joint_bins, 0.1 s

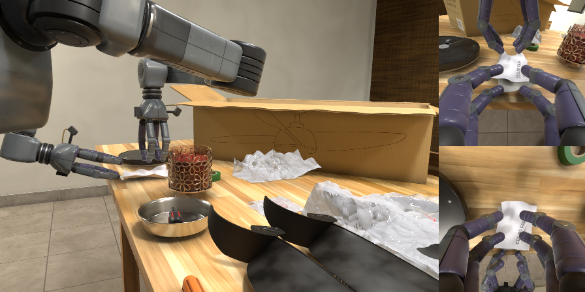R joints 72 32 -78 87 -103 98 4, 562 -45 59, -11 -7 -99, -64 -76 12, 28, tips 22 -23 175, 22 23 175, -22 23 175, -22 -24 175. L joints 11 74 -52 136 153 11 -5, 474 36 35, 62 -73 -28, -74 -66 11, 30, tips 22 25 176, 22 -24 176, -22 -24 176, -22 24 176. Torso joints 541. Camera -379 -660 296, 91 38 -18, 39 -92 0

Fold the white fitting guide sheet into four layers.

127 128 129 125 130 129 128 37 128 128 128 128 127 128 128 128 128 128 129 128 128 128 128 128 128 128 128 50 128 128 128 128 128 128 128 128 128 128 128 128 128
